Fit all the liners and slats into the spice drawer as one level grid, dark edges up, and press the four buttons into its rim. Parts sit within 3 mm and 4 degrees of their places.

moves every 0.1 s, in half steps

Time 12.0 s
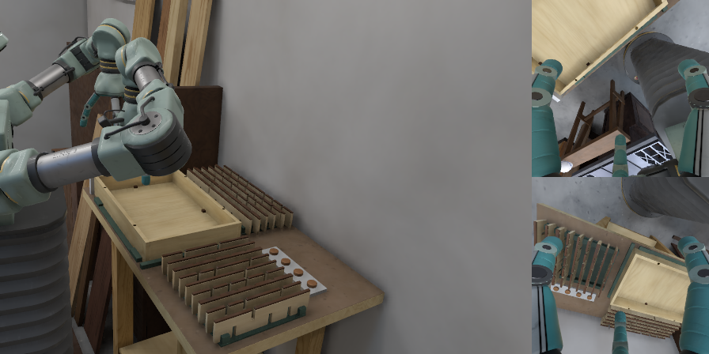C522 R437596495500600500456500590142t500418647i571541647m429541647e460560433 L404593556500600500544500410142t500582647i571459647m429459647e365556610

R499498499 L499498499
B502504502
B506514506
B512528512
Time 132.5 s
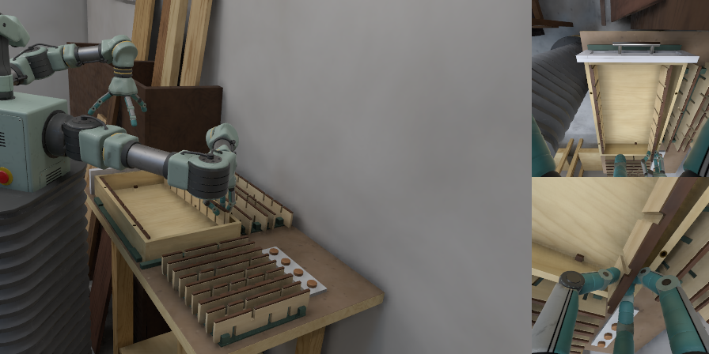C522 R481656567504600503586496551008t500492643i507513646m497513647e476598495 L387612638500600500543500590142t500609627i595445629m405445629e317569629

R500492500
R500492500t500519488i473476475m528474471
R503492500500498500500
R501494501
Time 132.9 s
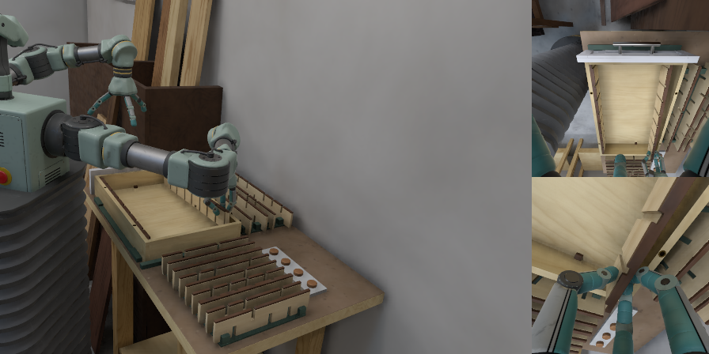C522 R482656568503600502585497552007t500489644i507511646m497511647e476598496 L386611638500600500543500590142t500609627i595445629m405445629e318569629

R501494501i473478475m528476472
Rm528475471
hold
hold
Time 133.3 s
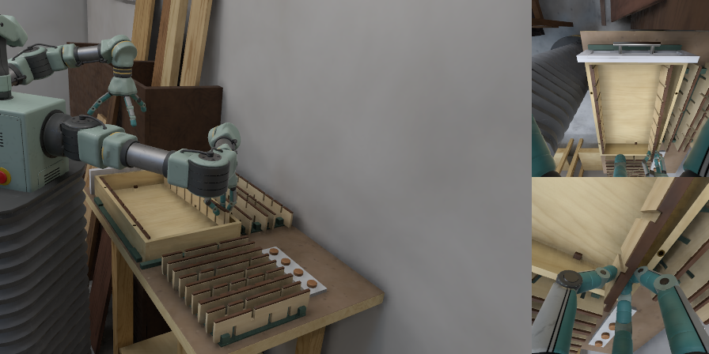C522 R482656568503600502585497553006t500488644i507509645m497509647e476598496 L386611638500600500543500590142t500609627i595445629m405445629e318569629

hold
R499488499
hold
Rt500523486
R496490499
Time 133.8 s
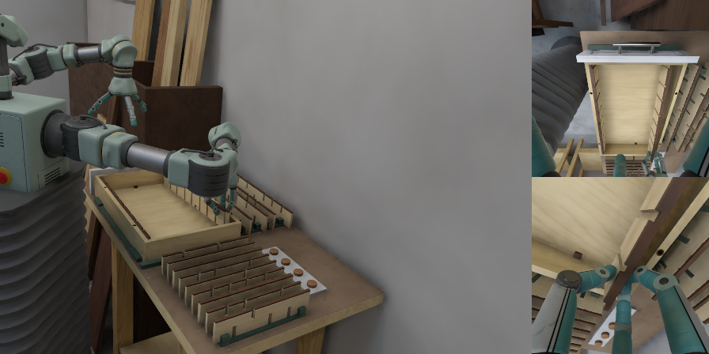C522 R482656568503600502585497553006t500487645i507508645m497508647e476598496 L387612638500600500543500590142t500609627i595445629m405445629e318569629

hold
R497486497
hold
hold
hold
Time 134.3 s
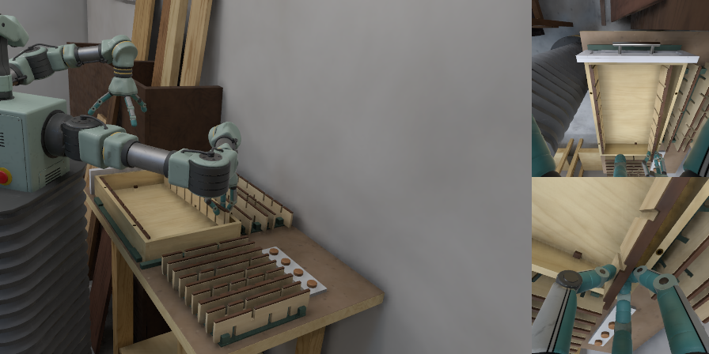C522 R482655568503600502585497553006t500486646i507508645m497508647e476598496 L387612639500600500543500590142t500609627i595445629m405445629e318569629

R497486497
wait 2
Rt500525484
hold
R494496497t500513493i485490490m516488488
Rt500500501i499500500m501500500
Rt500499500i501501500m499501500
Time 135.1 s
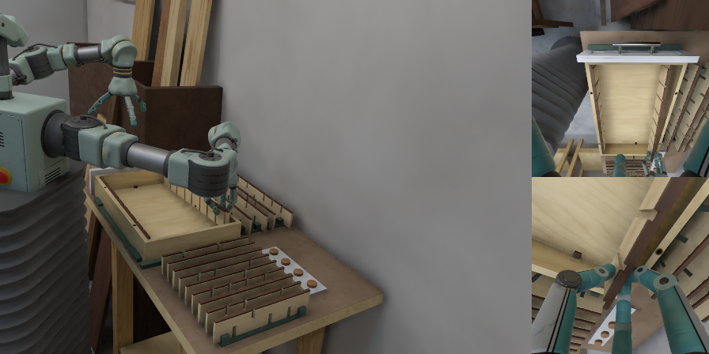C522 R482655568503600503585496553009t500484647i508509646m496509648e476598496 L386611638500600500543500590142t500609627i595445629m405445629e318569629

Rt500497500i502501500m498501500
R497498497t500496499i503500499m497500499
Rt500492500i508502500m489503499
Rt500490500i514504500m481506498
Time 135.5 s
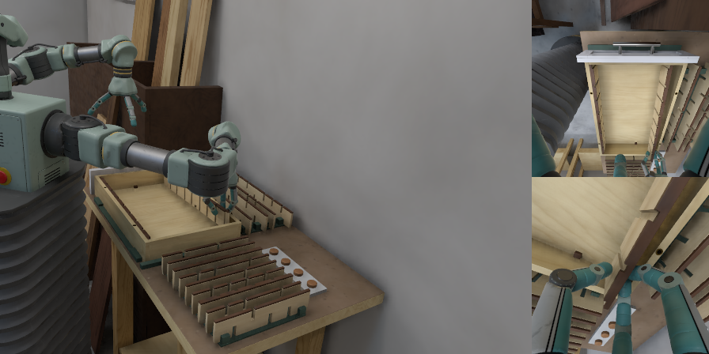C522 R482655568503600502585496553020t500478646i513511646m490512647e476598496 L386612638500600500543500590142t500609627i595445629m405445629e318569629

R497498497t500494500i514504500m480506498
Ri508502500m488502499
Ri502500501m497499501
hold
